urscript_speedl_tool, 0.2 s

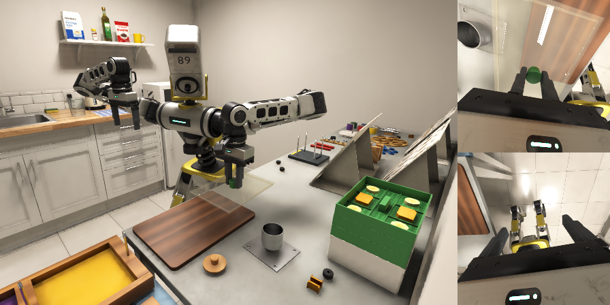R -389 224 911, 0 100 0, -84 0 55, 110. L 17 342 664, 0 100 1, -75 -1 66, 29. Base. Camera 486, 0 35 94, 100 0 0

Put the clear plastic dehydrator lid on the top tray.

speedl(in_tool([0.000, 0.000, 0.000, 0.00, 0.00, 0.00]), a=5) # right
rq_move(0) # right
speedl(in_tool([-0.042, -0.104, -0.080, 0.00, 0.00, 0.00]), a=5) # left
rq_move(253) # left
set_base([0.000, 0.000, 0.00])
